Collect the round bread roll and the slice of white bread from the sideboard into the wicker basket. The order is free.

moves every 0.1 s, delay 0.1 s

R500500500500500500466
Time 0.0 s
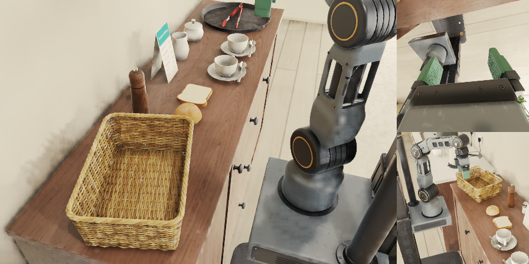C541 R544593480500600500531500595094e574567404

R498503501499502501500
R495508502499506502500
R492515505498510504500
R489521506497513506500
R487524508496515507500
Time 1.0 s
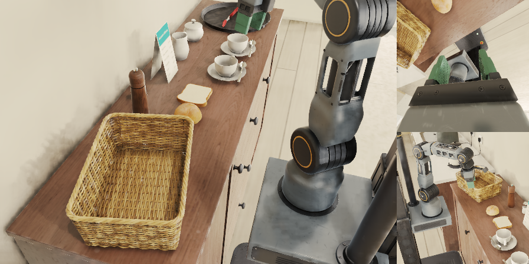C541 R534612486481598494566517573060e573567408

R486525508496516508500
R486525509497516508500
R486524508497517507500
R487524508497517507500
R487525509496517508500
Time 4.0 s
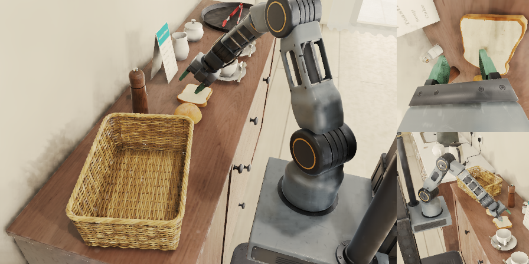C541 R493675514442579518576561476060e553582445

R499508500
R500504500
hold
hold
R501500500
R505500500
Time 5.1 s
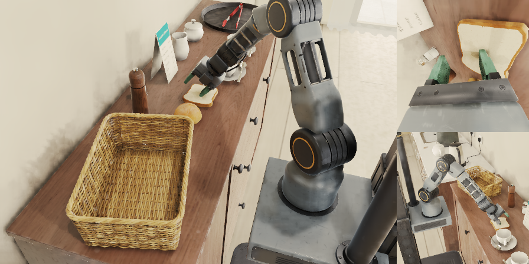C541 R500678514441579519575561476060e555582447

R529500499
R529501498
R529500498501500500500
R529500497501500501500
R529500496
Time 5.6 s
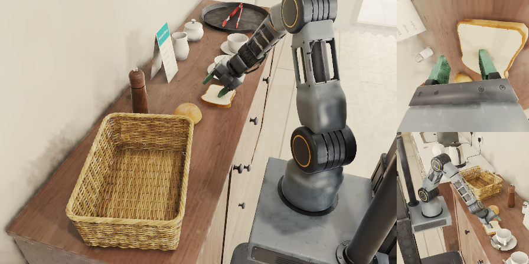C541 R516678513440578519574563477060e562579445

R527500496500500501500
R521500496
R514501496
R507500498500500500500
hold
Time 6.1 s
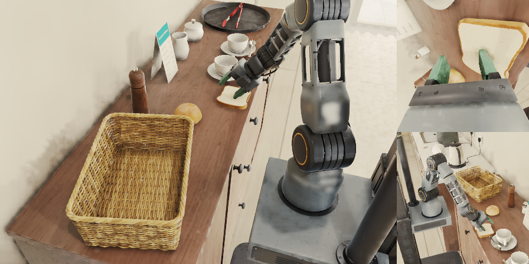C541 R528678511439577520573564477060e568578443

hold
hold
R504501499500500501500
R508501498501500502500
R512500496501500502500
R515499495501500503500
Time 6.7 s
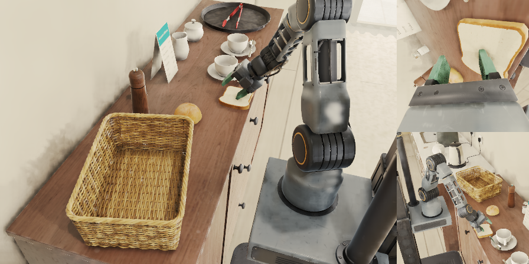C541 R531678510437575520572566477060e570577443

R516500495501500504500
R516500495501500504500
R513500496
R510499497501500501500
R506495498500500501500
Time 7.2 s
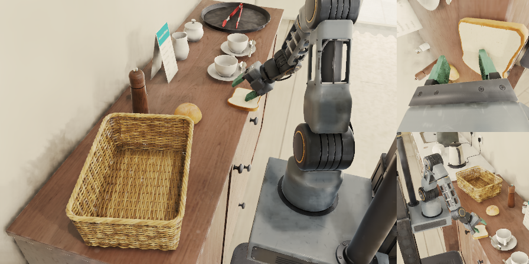C541 R538677508433571521568570478060e573577442

R506491498
R516493495
R528498490
R532506490
R528515492
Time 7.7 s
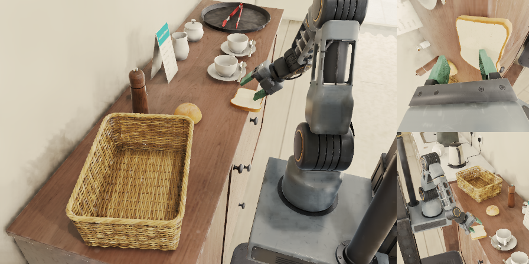C541 R547675505433571521567571478060e576575439

R514524496501500503500
R500527500502500506500
R485521505503500507500
R477511508503500507500
R483499505
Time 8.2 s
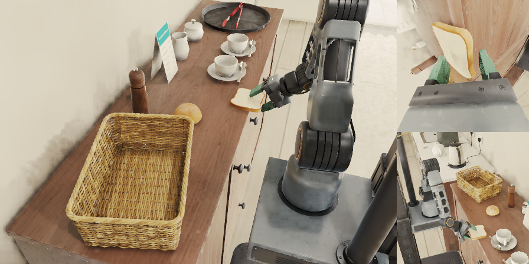C541 R551686504427565523562576480060e580581448

R493489501500500502460
R499484500500500501460
R501484500500500500460
R502486499
R502488499
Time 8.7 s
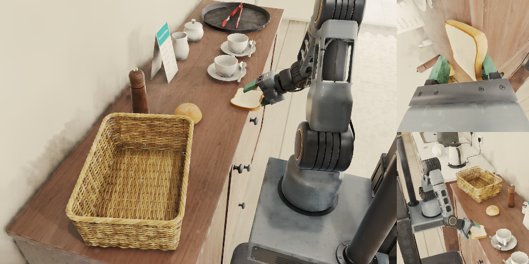C541 R547681505425562524559579481060e579579446

R501493500500500500460
R500497500500500500467
R499498500
R499497500
R499496501
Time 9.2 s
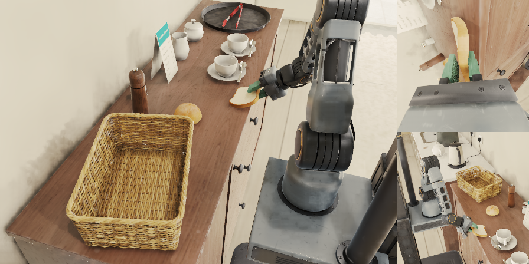C541 R547677505425562524559579481017e579578443

R499495501
R498494500
R497494500
R498496500
hold
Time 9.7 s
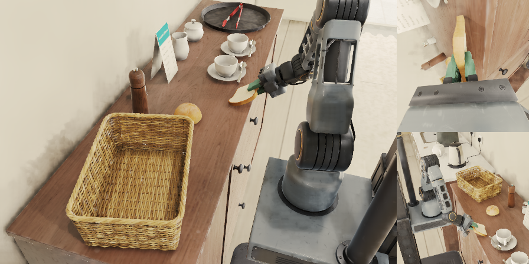C541 R546675505425562524559579481012e578576441

hold
hold
R499488500500498500500
R497476500500496499500
R494463499501494499500
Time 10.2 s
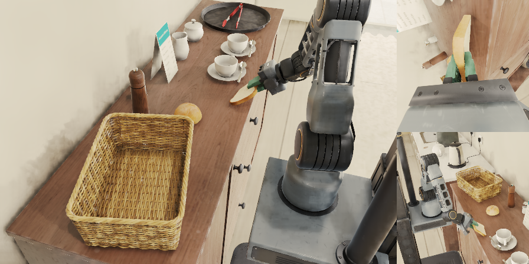C541 R546671506425562522559579483011e578576440

R490455496501492498500
R485455485502488497500
R479461474502485497500
R475471465502483497500
R473479459502481497500
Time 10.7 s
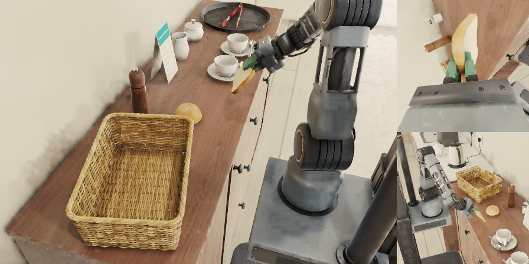C541 R538649498425565509565576498011e575570424

R473482457502481497500
R473483457502481497500
R473483457502481497500
R473483457502481496500
R473483458502482496500
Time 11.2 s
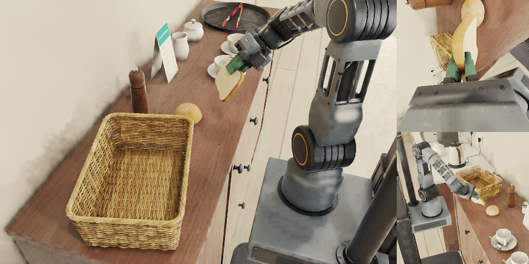C541 R523639474430570486566571525011e574567407

R473483457502481497500
R473484456502481497500
R472486456502481497500
R470488455502482497500
R470491455502482497500
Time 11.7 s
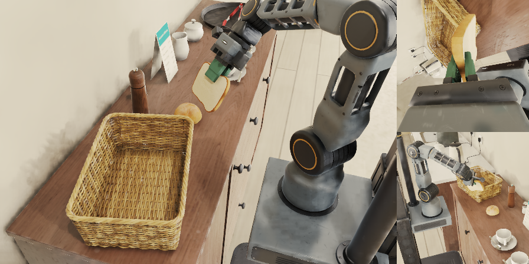C541 R508630451444576468558564550011e578568398

R469494455502482497500
R469496455501483497500
R468498455501484497500
R468500455502484498500
R468501455502485498500
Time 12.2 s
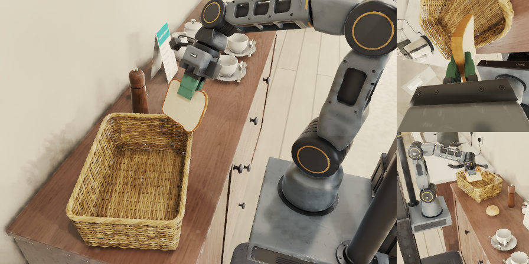C541 R491628426461581456543558569011e580568401

R468501455501485498500
R468501455501484497500
R468502456501484497500
R467502456501485497500
R468501455501485498500
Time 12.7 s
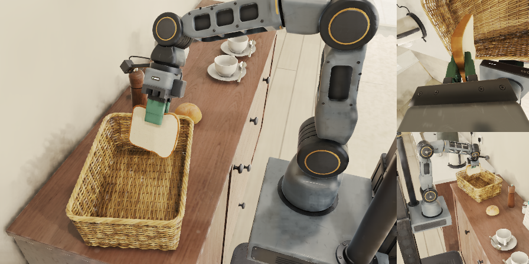C541 R475628402480585451524553581011e567568407

R469501457501485498500
R471502460501486498500
R477502469501489498500
R485501478500492498500
R492500489
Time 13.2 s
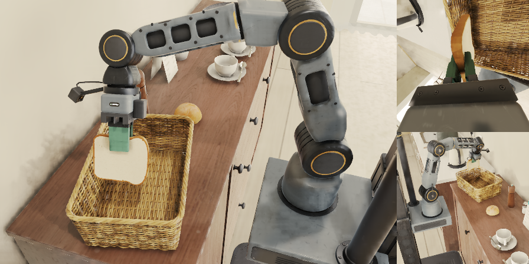C541 R460629381496587451506549587011e548572405

hold
hold
hold
hold
hold
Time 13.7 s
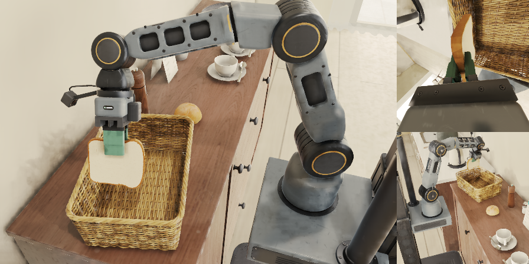C541 R459629380497587450505550586011e545573405

hold
hold
hold
hold
R500510499
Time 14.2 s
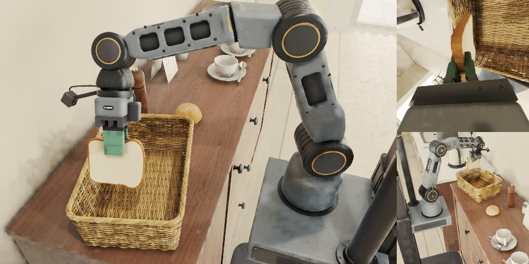C541 R459629380497586450505550586011e545573405

R499522497
R498534494
R499542493500501500500
R499547493
R498548494500501501500
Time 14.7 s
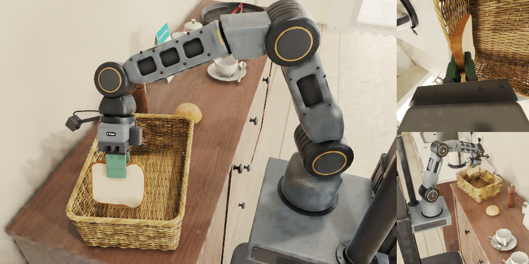C541 R459645377497586450506550586011e541574404

R499547498
R500542504500501500500
R501534511
R501528515
R501523517
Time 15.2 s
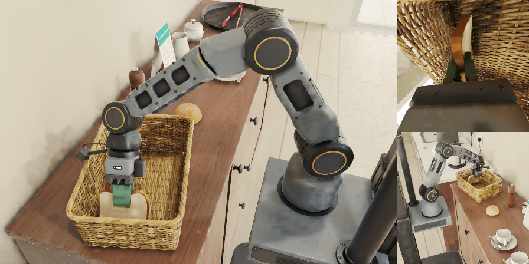C541 R459668379496586450507550586011e533579404

R502520518
R502517519
R501514519
R501511518
R501508516501500500521
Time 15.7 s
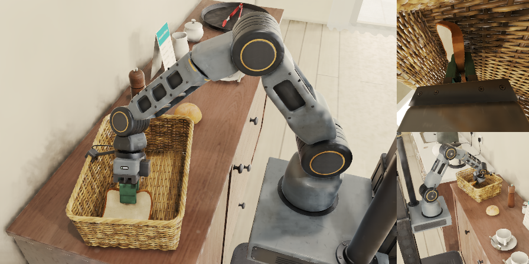C541 R459678389496586450506550586011e528582408

R501504513
R501501510
R501500509
R501500508
R500500505
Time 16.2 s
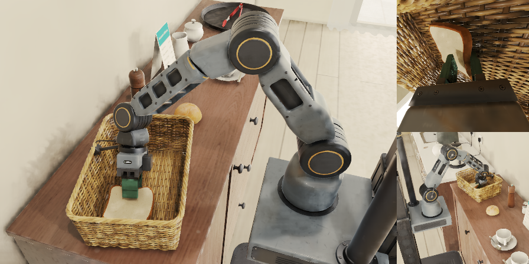C541 R460679395496587451507550587032e528583411

R500500502
hold
hold
R501490505
R501480511
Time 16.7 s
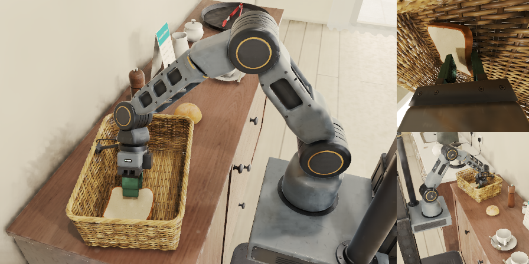C541 R460678397496587451507550587032e528582411

R501468512
R501459510502500500500
R501452508503500500500
R502450508503500499500
R505455515505500499500
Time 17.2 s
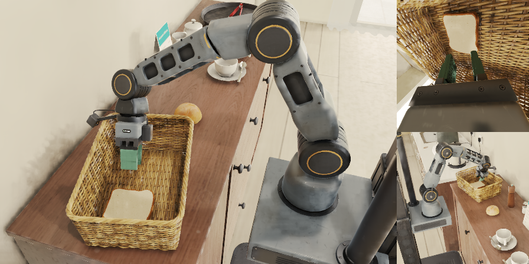C541 R460658402496588453506547588032e537577411

R509462523506500499540
R514475534508500499540
R518488544510500499540
R521497549510500499540
R522501550510500499540
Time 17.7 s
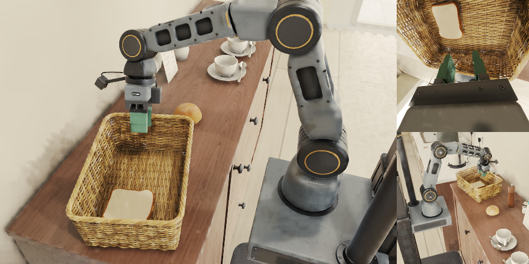C541 R467643419497594466507534594041e546573412

R522503550511500499540
R522504551511500499539
R521506550511500499500
R521508550510500499500
R521514548509500499500
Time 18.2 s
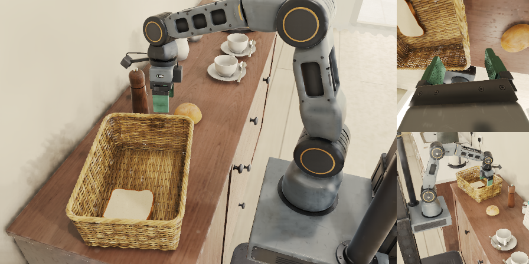C541 R480645449498599486508514599091e552571417

R520520547508500499500
R519527544507500499500
R517532541506500499500
R516534537504499499500
R514533533503499499500
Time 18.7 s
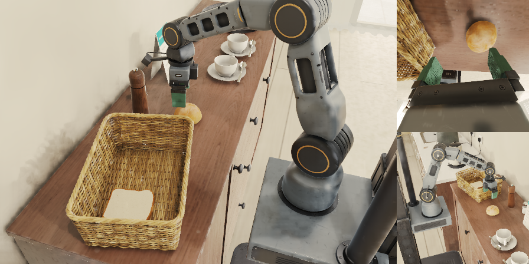C541 R489658471500600497508503600094e551573422

R510526525503500500500
R507518516
R504509508
hold
R500501500
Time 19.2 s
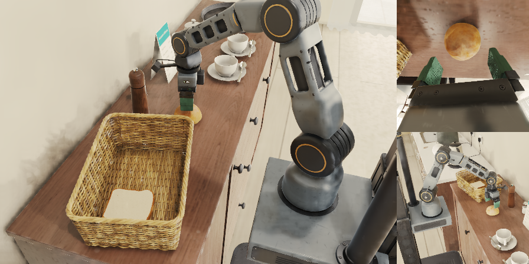C541 R494668480500600499508501600094e548576429

hold
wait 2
R499508500
R499517500
R499524500
R499527500
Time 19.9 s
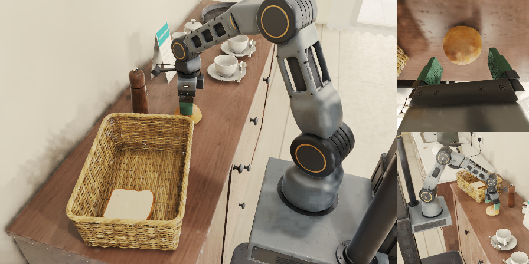C541 R493673480500600500508500600094e546577431

R499524500
R500519500
R501514500
R500512500
R500507500
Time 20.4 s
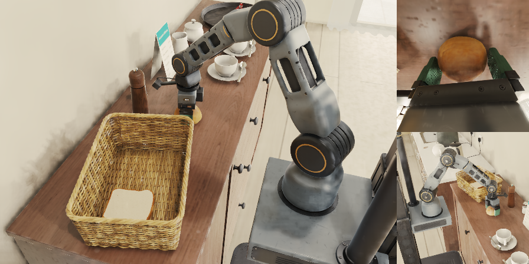C541 R493684480500600500508500600094e542581434

R500503500
hold
R500500500500500500478
hold
hold
hold
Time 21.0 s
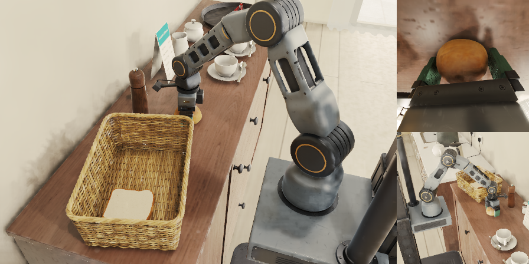C541 R493685480500600500508500600093e541581435

hold
hold
hold
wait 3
R500488500
R499476499
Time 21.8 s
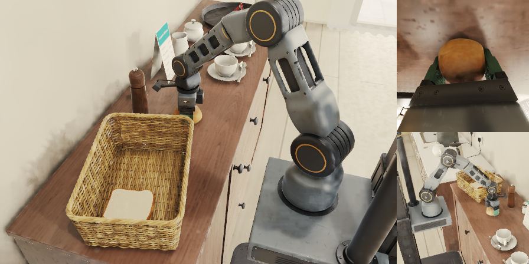C541 R493685480500600500508500600072e542581434

R497463494
R494455487
R490452480
R487455475
R484458471
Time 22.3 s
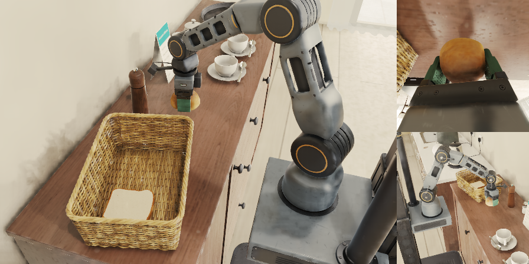C541 R490665475500600500508500600072e548575426

R482461467
R480468462
R478476458500500500500
R476485454
R475493452
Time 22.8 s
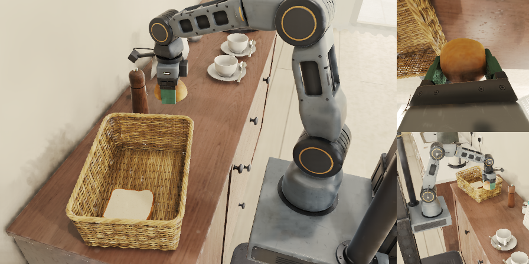C541 R480646456500600500508500600072e552571417

R475499452
R474502453
R475503454
R477503457
R482502466
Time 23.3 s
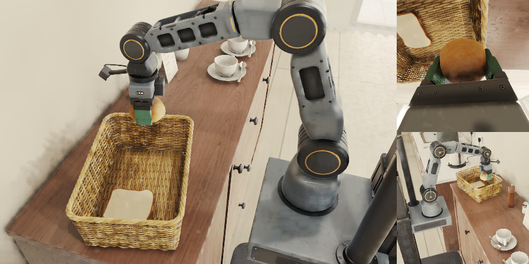C541 R467644430500600501508499600072e547572411

R487502477
R493501489
hold
R500500500
hold
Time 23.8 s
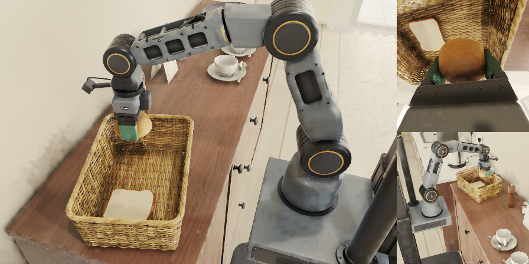C541 R461645419500600500508500600072e543574408

R500502500
R500510500
R500522500
R500535500
R499544500
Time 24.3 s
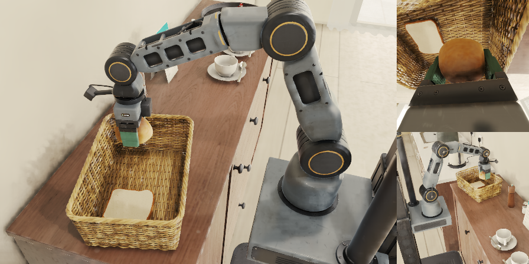C541 R461652419500600500508500600072e542574409

R500549500
R500549500
R500541500
R500532501
R500523501
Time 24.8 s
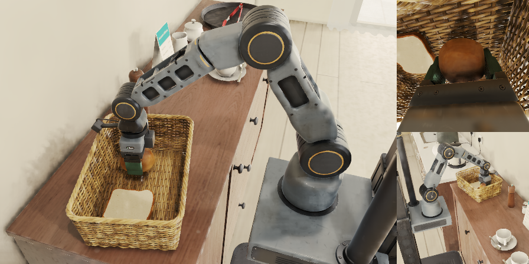C541 R461677419500600500508500600072e532579410

R500517500
R500508500
R500502500
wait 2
R500500500500500500522
hold
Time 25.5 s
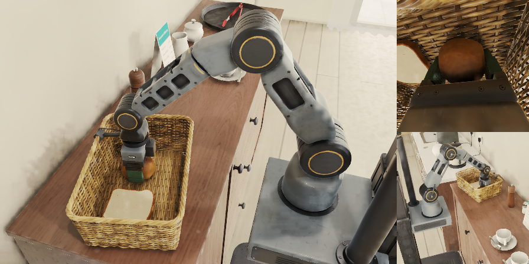C541 R461683419500600500508500600072e529582410

hold
hold
hold
hold
hold
hold
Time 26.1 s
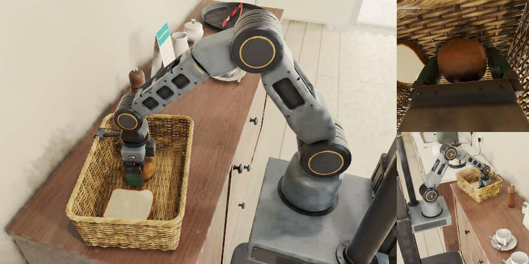C541 R461683419500600500508500600094e529582410

R500494500
R500483500
R500470500
R501459500
R501451500
R500447500
